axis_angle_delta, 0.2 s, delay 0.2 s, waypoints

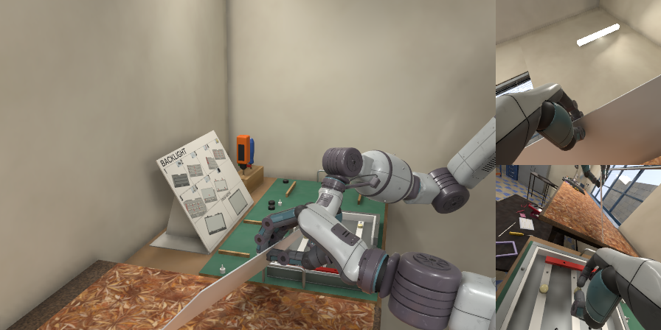R 591 109 40, 0 0 -100, 38 93 0, 1, tips 24 43 133, 28 72 136, 9 55 78. L 623 520 251, 84 -22 -50, -48 12 -87, 0, tips 22 -46 151, 33 -62 153, 7 -64 153. Base. Camera 444 1195 599, 30 -91 -28, -95 -31 -1

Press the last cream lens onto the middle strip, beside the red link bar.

right position: 0.0 -0.1 -0.9; rotation: -0.27 0.47 -0.84 0.4; gripper: 0.0; thumb: 0.1 0.5 -0.3; index: 0.1 -0.5 -0.2; middle: 0.0 0.0 0.0
left position: 0.0 -0.1 0.1; rotation: -0.27 0.19 -0.94 0.7; thumb: 0.2 -2.3 -0.9; index: -0.5 1.8 -0.9; middle: 0.0 1.2 -0.7
base: -0.1 0.0 0.0
